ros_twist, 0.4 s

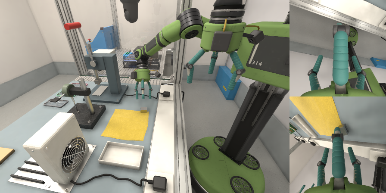R 524 -354 82, 32 48 -82, -47 -67 -58, 69. L 505 -34 295, 0 0 -100, 0 -100 0, 102. Camera 839 138 468, -46 -70 -55, -82 57 -4

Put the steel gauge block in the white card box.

right_twist: {linear: {x: 0.001, y: 0.001, z: -0.002}, angular: {x: 0.00, y: 0.00, z: 0.00}}
right_gripper: {position: 0.069}
left_twist: {linear: {x: 0.000, y: 0.000, z: 0.000}, angular: {x: 0.00, y: 0.00, z: 0.00}}
left_gripper: {position: 0.102}
